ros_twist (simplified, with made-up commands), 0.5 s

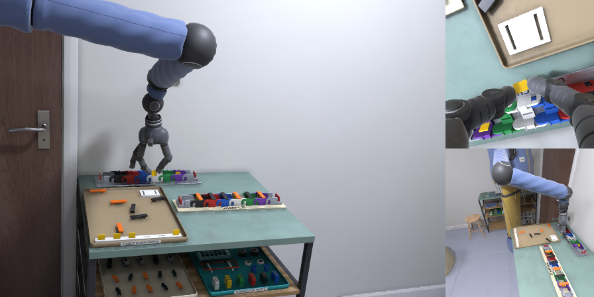R 776 -278 87, 17 4 -98, -44 90 -4, 48, tips 0 -16 176, 15 18 179, -15 91 178. Base. Camera -618 -1371 717, 83 48 -29, 52 -85 10

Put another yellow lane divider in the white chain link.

twist: {linear: {x: 0.133, y: 0.103, z: -0.030}, angular: {x: -0.02, y: -0.05, z: 0.00}}
gripper: {position: 0.033}
thumb: {thumb_x: 0.000, thumb_y: 0.000, thumb_z: 0.000}
index: {index_x: 0.000, index_y: 0.000, index_z: 0.000}
middle: {middle_x: 0.000, middle_y: 0.000, middle_z: 0.000}
cmd_vel: {linear: {x: 0.000, y: 0.000}, angular: {z: 0.000}}
